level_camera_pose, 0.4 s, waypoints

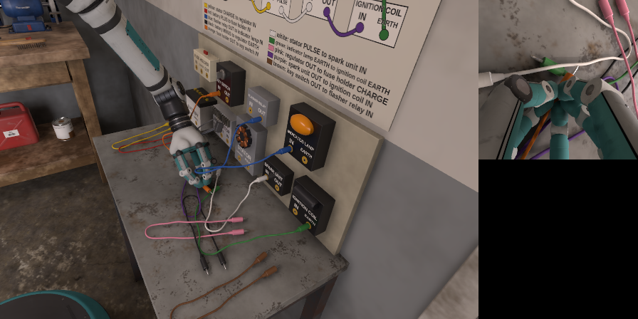R -72 530 615, 40 74 -54, -86 11 -49, 6, tips 0 -12 146, 10 -4 146, 6 8 146, -6 10 147, -11 -6 146. Base. Camera 553, 3 59 80, 100 -5 0
R482633404540574446414511451006t500500500i500500500m500500500r500500500l500500500 B500500500

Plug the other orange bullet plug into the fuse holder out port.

R482630404540574446414510451000t500506496i490504494m494492494r506489493l511506493
